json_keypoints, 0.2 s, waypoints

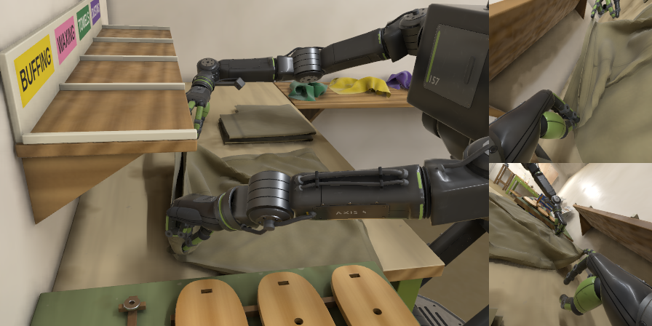R 621 -270 54, 21 42 -88, 30 83 46, 67, tips 15 22 124, 21 54 126, 6 153 102, -10 41 66, -21 39 60. L 681 172 27, 31 -13 -94, -61 73 -30, 0, tips 15 -46 123, 26 -50 126, 6 -50 126, -10 -43 56, -22 -42 51. Base. Camera 719 757 477, -20 -87 -44, -98 20 5
{"right": {"points": [596.5, -320.5, 160.4, 608.0, -306.4, 34.1, 634.4, -234.1, 74.4], "thumb": [15.3, 21.9, 124.2], "index": [20.8, 54.3, 125.5], "middle": [6.0, 153.2, 102.1], "ring": [-9.9, 40.5, 65.9], "little": [-21.3, 38.6, 59.6]}, "left": {"points": [643.4, 188.5, 140.4, 674.4, 179.8, 24.3, 686.6, 165.1, 30.4], "thumb": [15.2, -45.9, 123.5], "index": [25.6, -50.2, 125.7], "middle": [6.1, -50.5, 126.1], "ring": [-10.0, -43.3, 55.8], "little": [-22.1, -41.9, 50.7]}, "base": [0.0, 0.0, 0.000]}

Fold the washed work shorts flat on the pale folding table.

{"right": {"points": [595.5, -327.6, 161.1, 607.3, -312.7, 34.8, 634.1, -240.7, 75.9], "thumb": [15.3, 22.1, 124.2], "index": [20.8, 54.2, 125.5], "middle": [3.9, 153.4, 101.7]}, "left": {"points": [643.6, 189.7, 139.7, 674.7, 181.1, 23.7, 686.9, 166.4, 29.8], "thumb": [20.6, -80.7, 102.2], "index": [16.5, -28.8, 114.9], "middle": [4.0, -30.1, 113.2]}}
